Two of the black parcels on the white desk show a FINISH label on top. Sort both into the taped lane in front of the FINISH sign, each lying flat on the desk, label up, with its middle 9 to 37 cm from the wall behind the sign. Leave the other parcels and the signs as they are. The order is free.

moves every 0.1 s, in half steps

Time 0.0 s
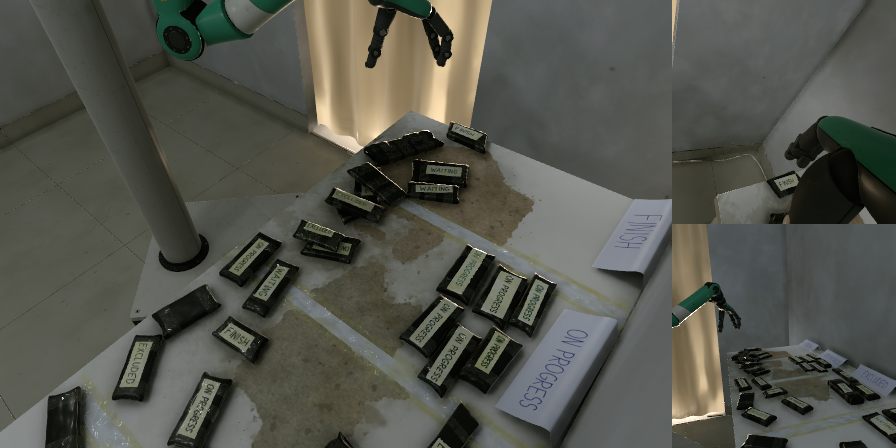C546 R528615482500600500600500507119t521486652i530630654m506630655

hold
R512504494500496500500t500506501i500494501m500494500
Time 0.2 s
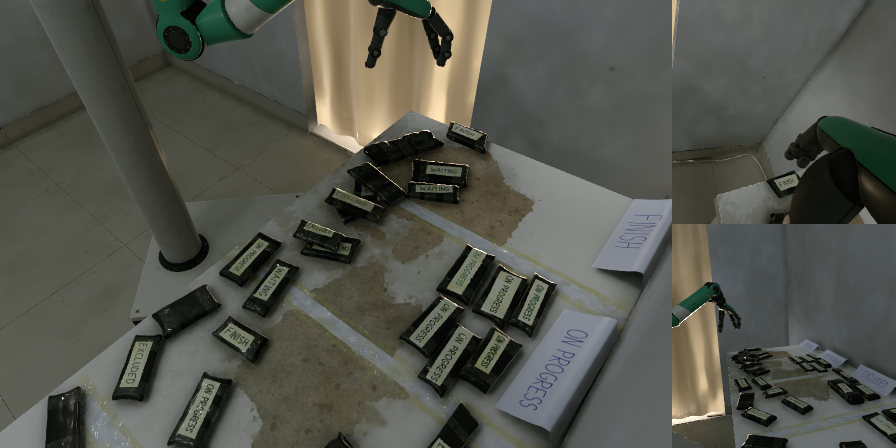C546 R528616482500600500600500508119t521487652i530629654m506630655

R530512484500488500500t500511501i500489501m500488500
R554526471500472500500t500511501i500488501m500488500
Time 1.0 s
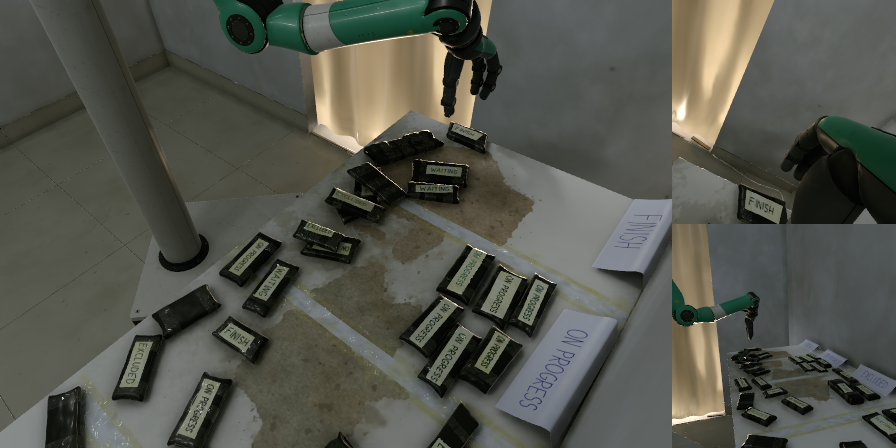C546 R559633465499600500569500572075t521512653i530607655m506607655

R548534475500472498500t500503500m500496500
R526524486500488498500t500501500i500496500
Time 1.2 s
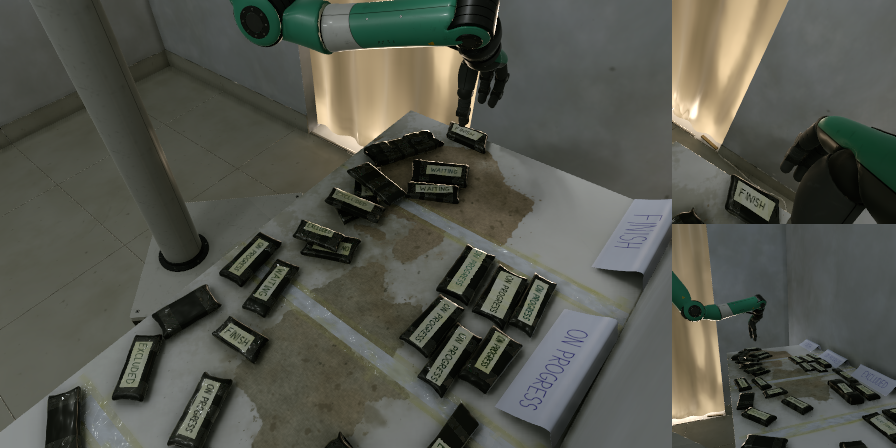C546 R563635463499600500563500577072t521513653i530605655m506605655

R510510494t500509500i500496500
Rt500501500i500499500
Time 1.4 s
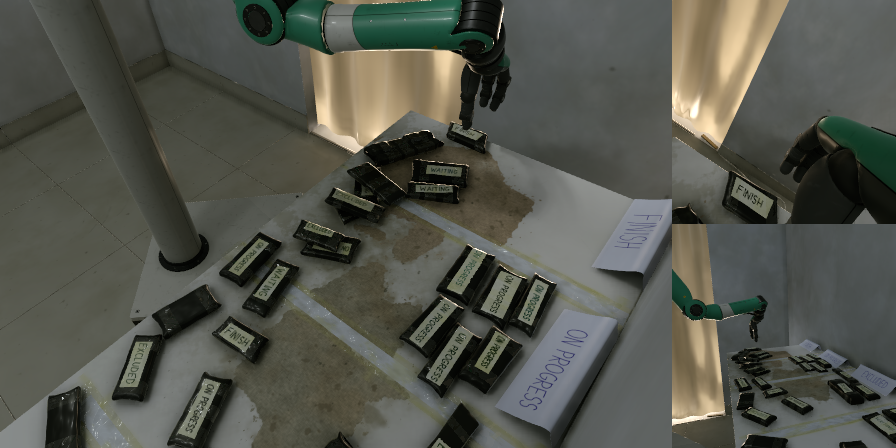C546 R564637463500600500563500578066t521517653i530602655m506603655

Rt500499500i500499500
R500500500
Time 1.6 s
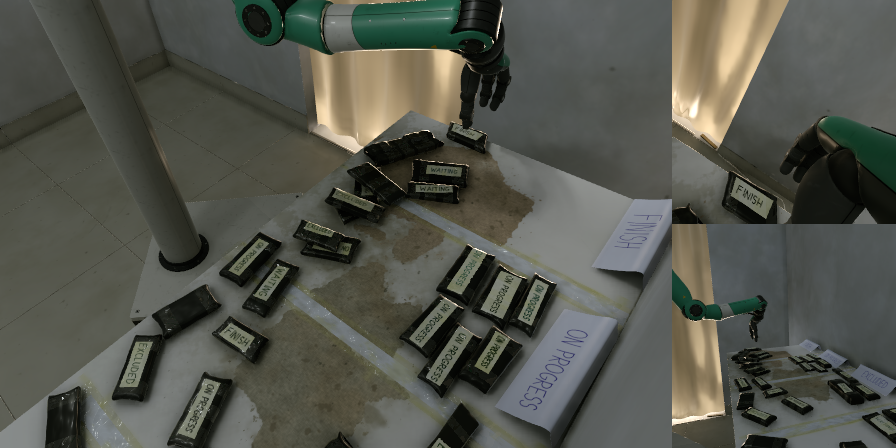C546 R564637463500600500563500578068t521515653i530602655m506603655

R500508504t500496500i500502500m500502500
R496520510t500497500
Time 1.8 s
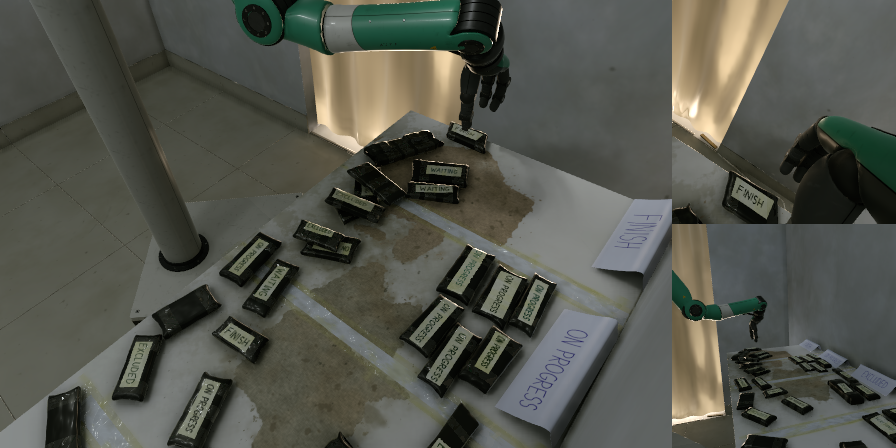C546 R564637463500600500563500578069t521514653i530602655m506603655

R492536520500498500500
R490552526
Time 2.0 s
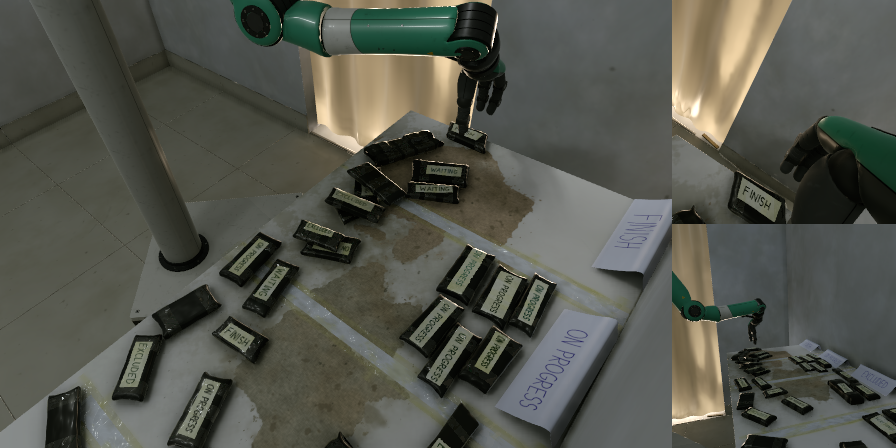C546 R563643466500600500562500578072t521512653i530604655m506605655

R490560522
R494554514
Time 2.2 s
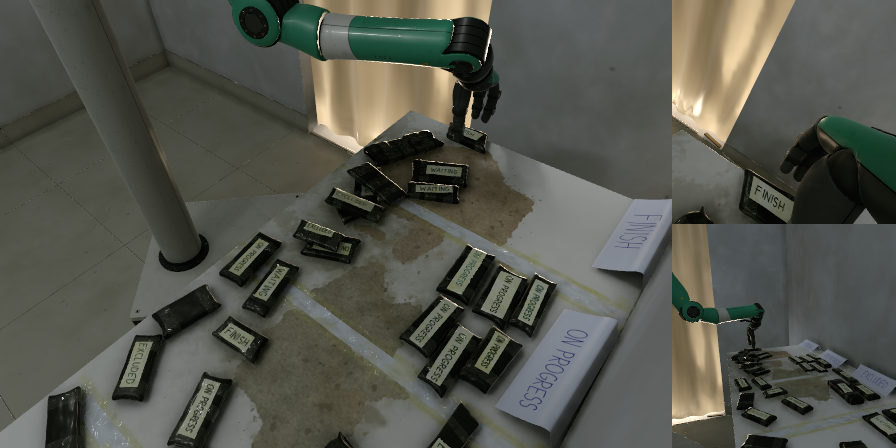C546 R562649468500600500562500578072t521512653i530604655m506605655

R498542506t500502500
R500530502t500506500i500497500m500498500
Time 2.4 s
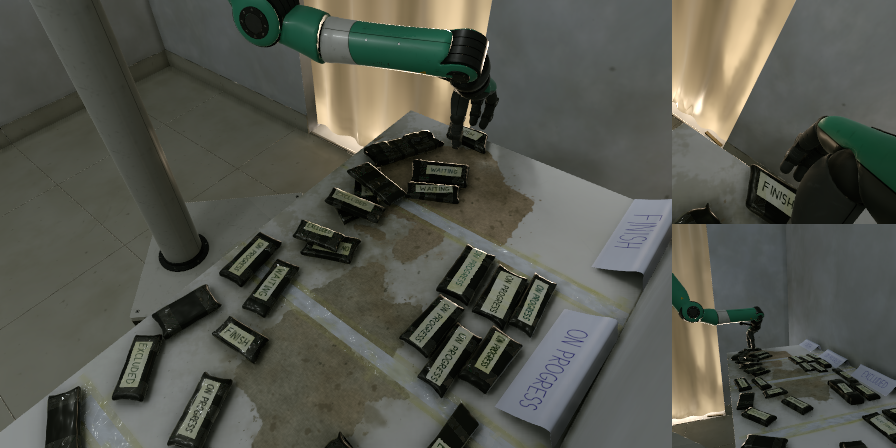C546 R562654468500600500562500579072t521512653i530604655m506605655

R500518500t500502500i500499500
Rt500504500i500498500
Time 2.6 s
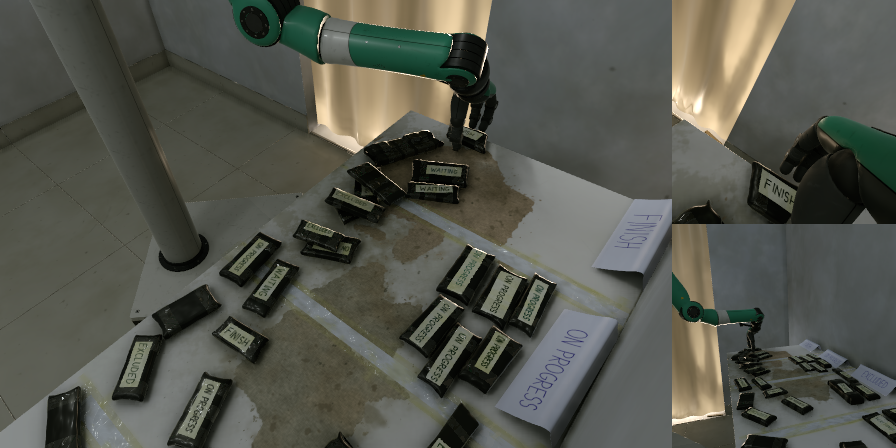C546 R562655468500600500562500578068t522514653i530603655m506603655

Rt500499500m500499500
Rm500499500
Rt500505500i500495500m500494500
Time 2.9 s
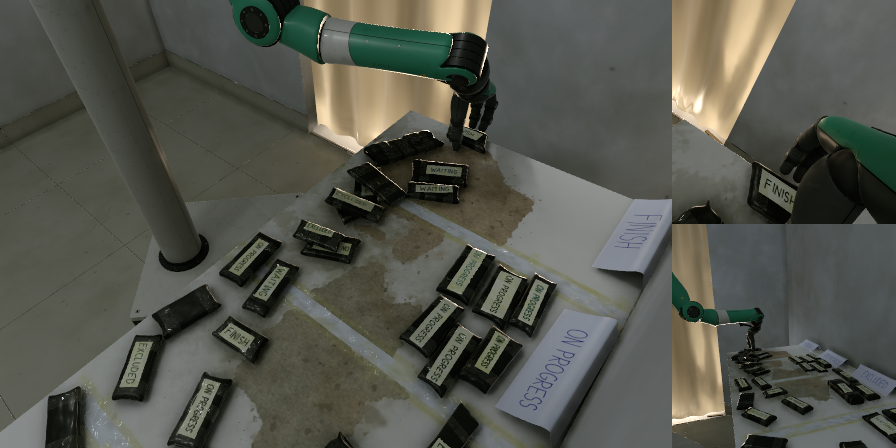C546 R562655468500600500562500578068t522514653i530602655m506603655

Rt500511500i500490500m500489500
Rt500512500i500488500m500488500
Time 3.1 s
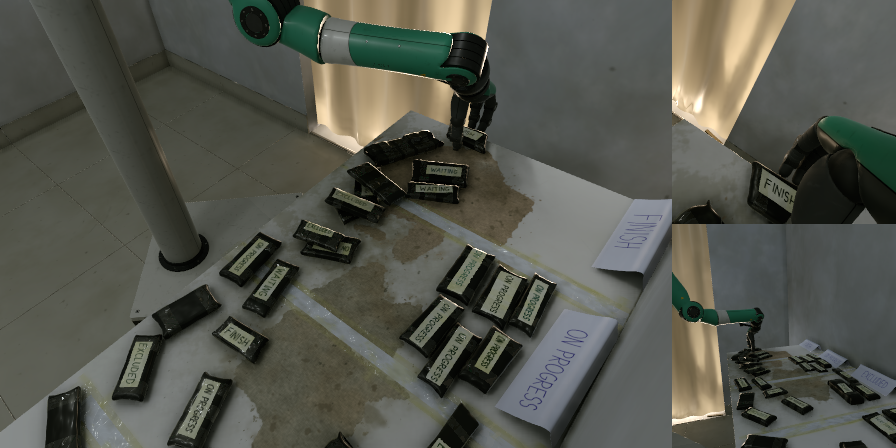C546 R562655468500600500562500578057t522518653i530596655m506595655

Rt500511500i500487500m500488500
Rt500510500i500487500m500488500
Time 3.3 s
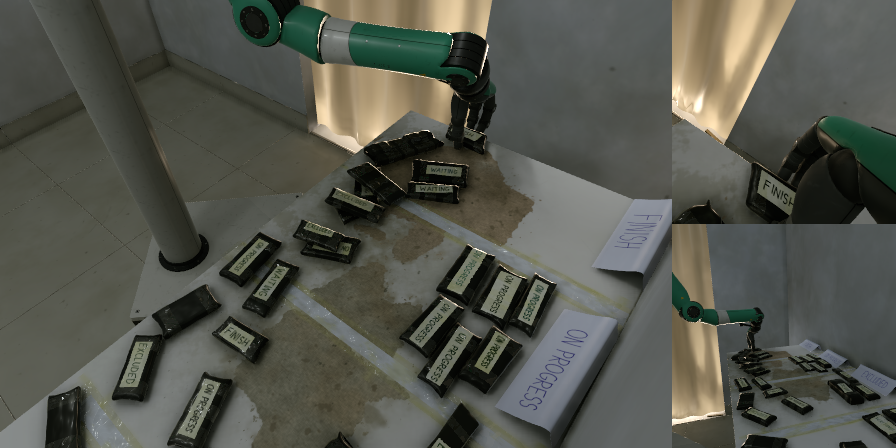C546 R562655468500600500562500578048t522521654i530589655m506589655

Rt500499500i500498500m500500499
Rt500507499i500497499m500500499
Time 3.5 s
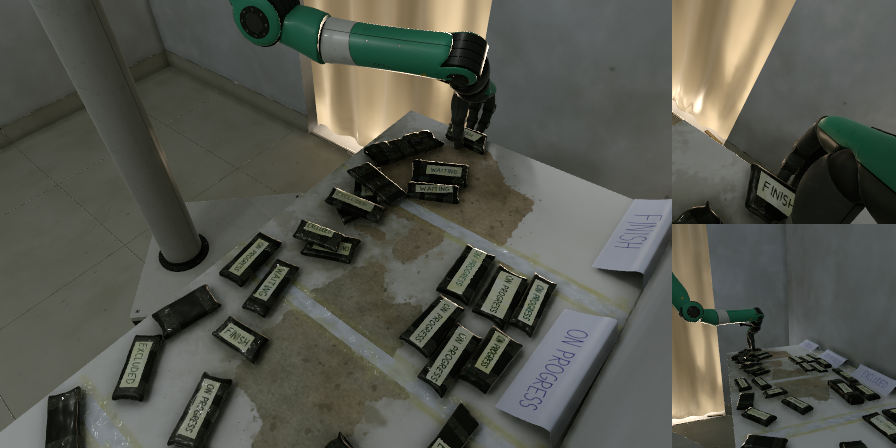C546 R563655468500600500562500578049t522520654i530588656m506589655

Rt501515497i500493497m500499498
Rt501519497i500489497m500495499
hold
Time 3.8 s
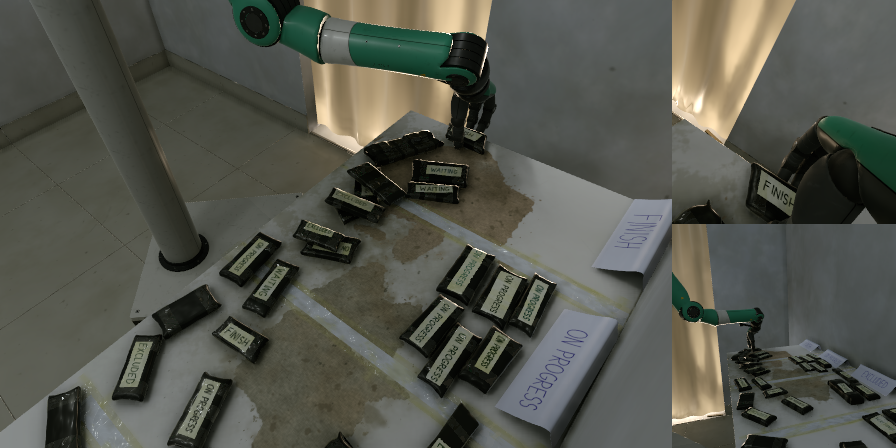C546 R562655468500600500562500578047t521521653i530588655m506589654

R500496500t501519497i500487498m500493499
R500480500
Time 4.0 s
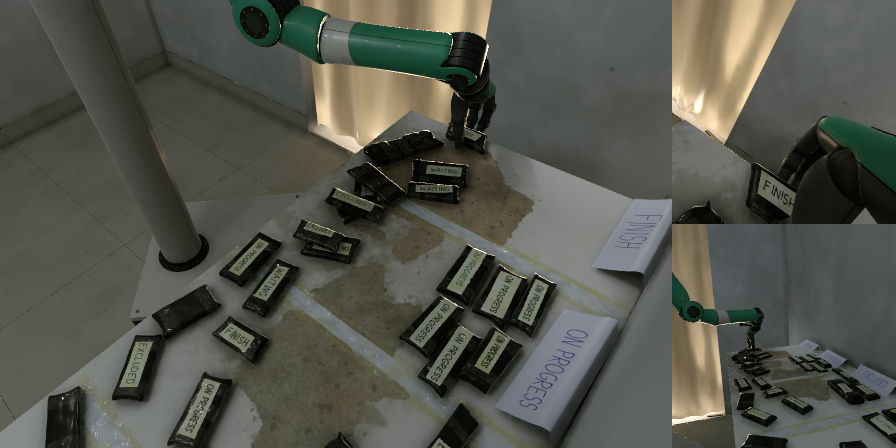C546 R562654468500600500562500578046t521522653i530588655m506589655

R500456500
R500438500t502519497
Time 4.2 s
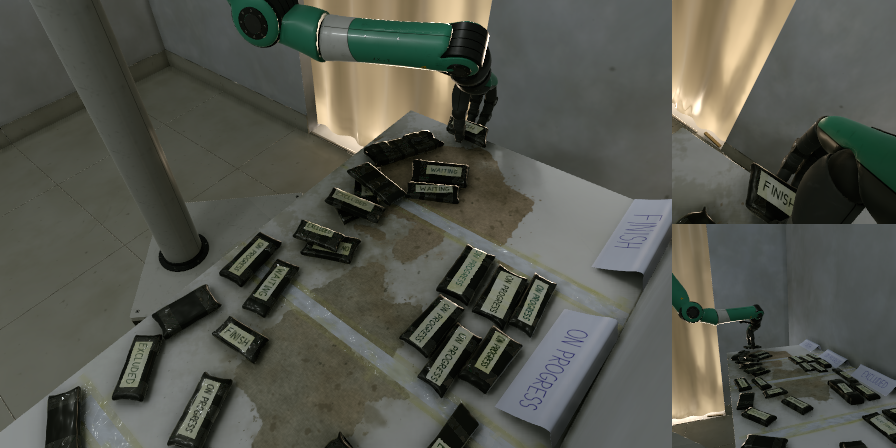C546 R562648468500600500562500578046t521522653i530588655m506589655

R500438500
R500452500
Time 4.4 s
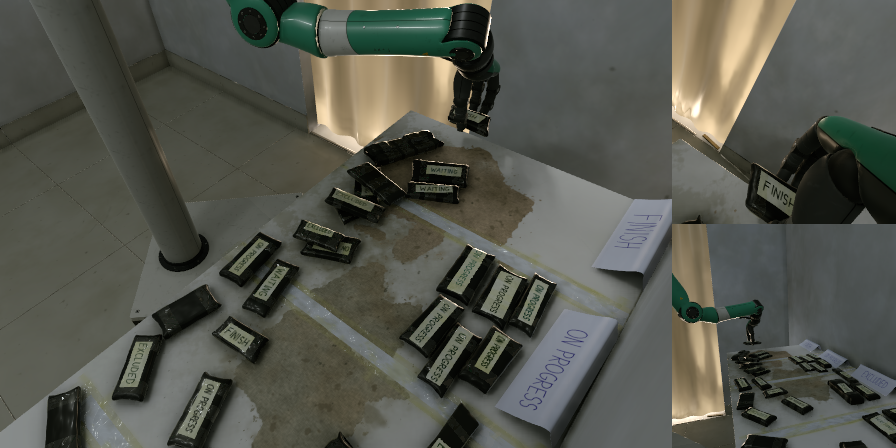C546 R562642468501600500562500578046t521522653i530588655m506589655

R500470500
hold
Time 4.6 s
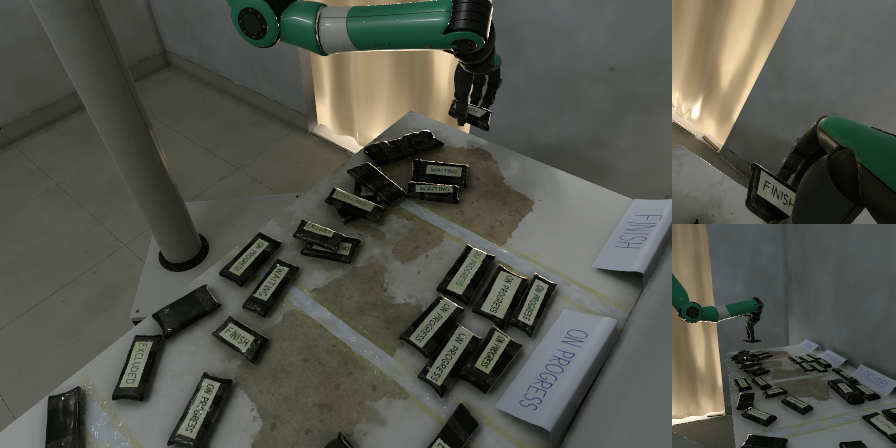C546 R562639468500600500562500578046t522522653i530588655m506589655

R500498500
hold
hold
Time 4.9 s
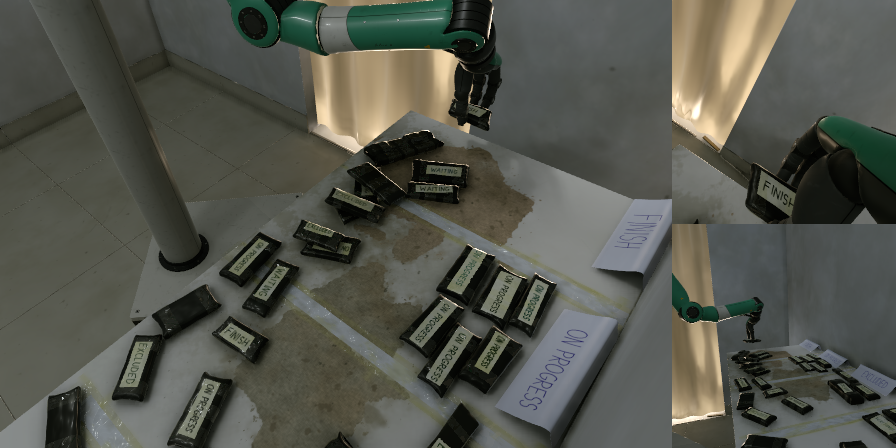C546 R562639468500600500562500578046t522522653i530588655m506589655

R506500482500506500500
R514498462500514500500
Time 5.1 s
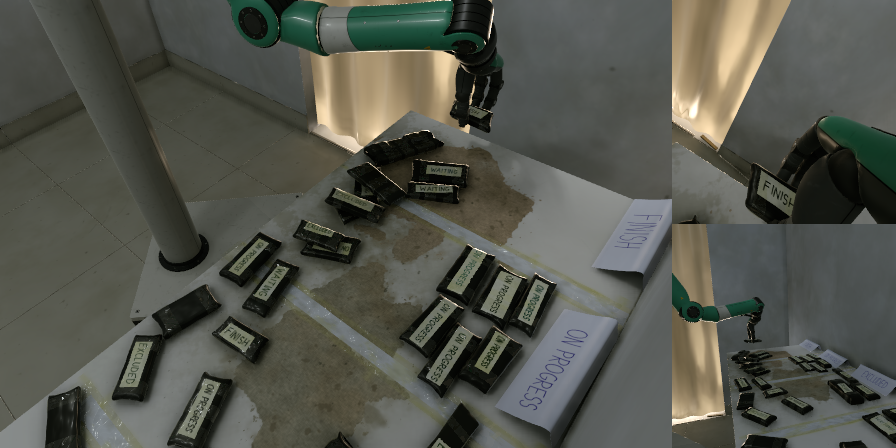C546 R563639466500600500565500576046t522522653i530588655m506589655

R519498448500530500500
R523498442500544500500
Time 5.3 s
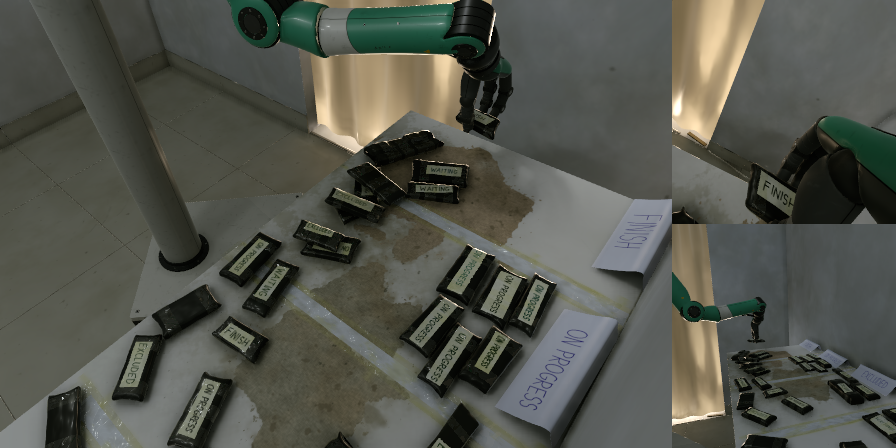C546 R566639459500600500574500567046t522522653i530588655m506588655

R523500440500552500500
R523498440498554500500
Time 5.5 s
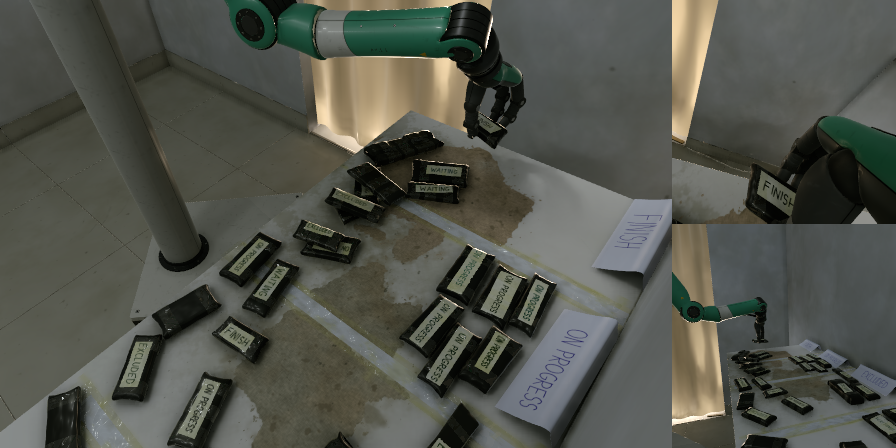C546 R568639453499600501586500551046t522522653i530588655m506588655

R521498440498552500500
R521498440498552498500
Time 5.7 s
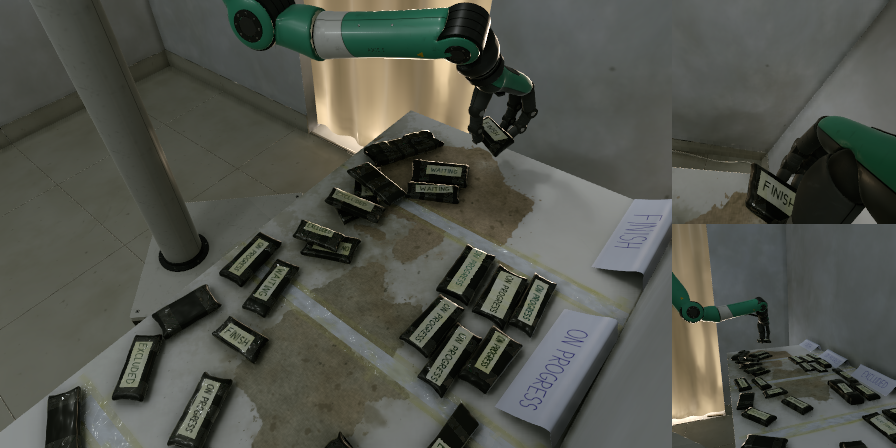C546 R570639448499600501593501537046t522522653i530588655m506588655

R523500440498554498500
R523500440498554498500
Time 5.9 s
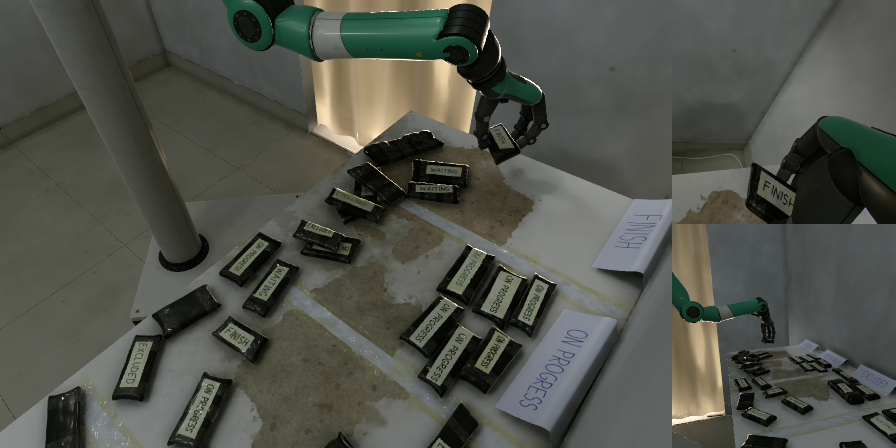C546 R573639440499600501599500513046t522522653i530588655m506588655

R521500442498552498500
R521500442498552500500
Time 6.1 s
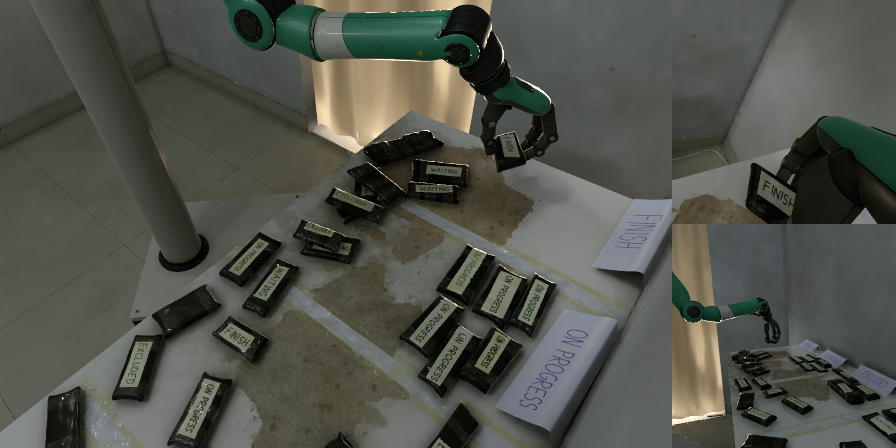C546 R575639433500600501600500493046t522522653i530588655m506588655

R523504440498554500500
R523506440498554500500
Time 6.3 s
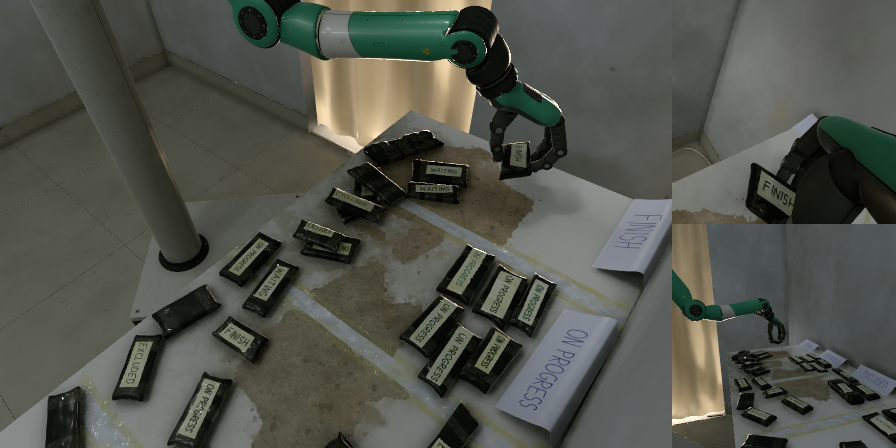C546 R577640428499600501598501478046t522522653i530588655m506589655

R521508442496552498500
R523512442496552498500
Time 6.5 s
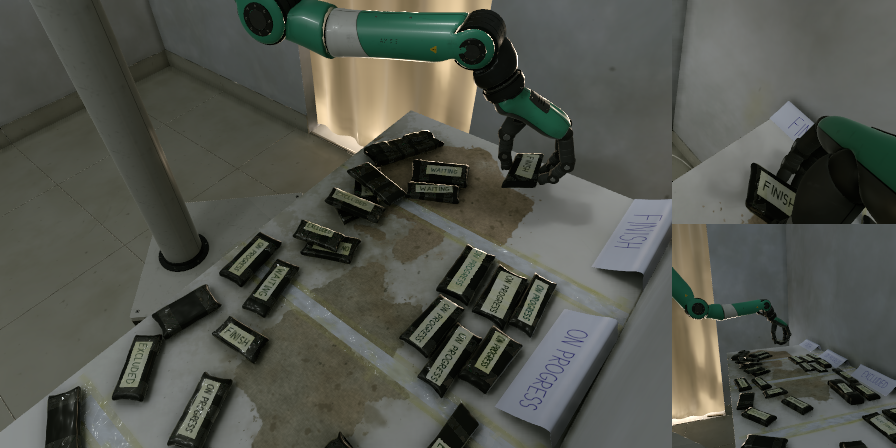C546 R580641420500600501589501454046t522522653i530588655m506588655

R523522440498548500500
R525530440498540500500
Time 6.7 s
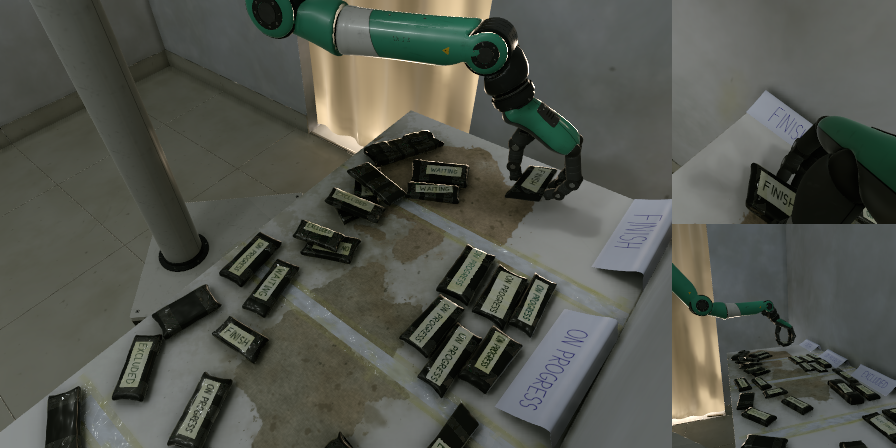C546 R583644413500600502580501440046t522522653i530588655m506588655

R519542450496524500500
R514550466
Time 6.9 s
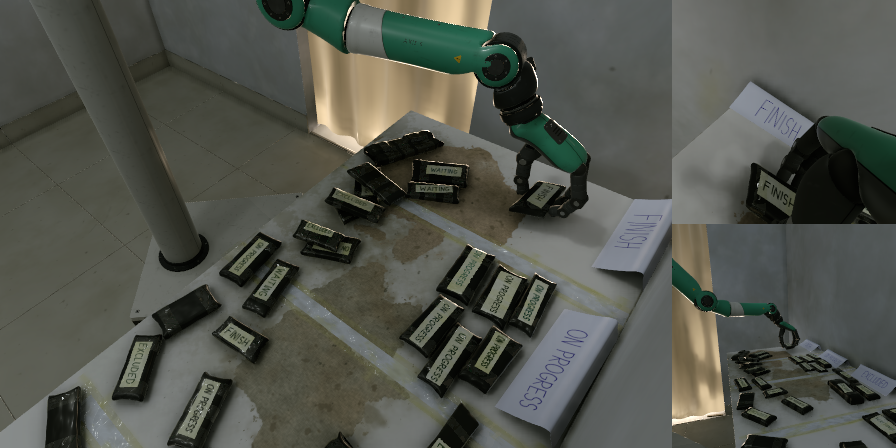C546 R585649408499600501575501434046t522522653i530588655m506588655

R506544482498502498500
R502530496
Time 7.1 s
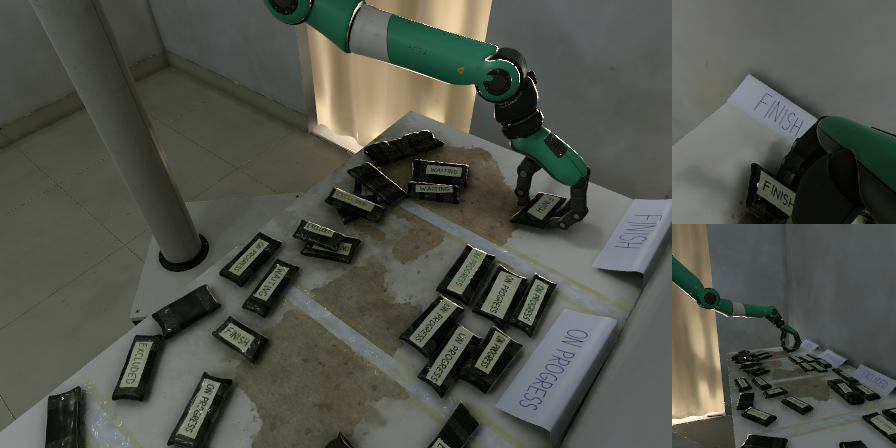C546 R586653406500600501575501434046t522522653i530588655m506588655

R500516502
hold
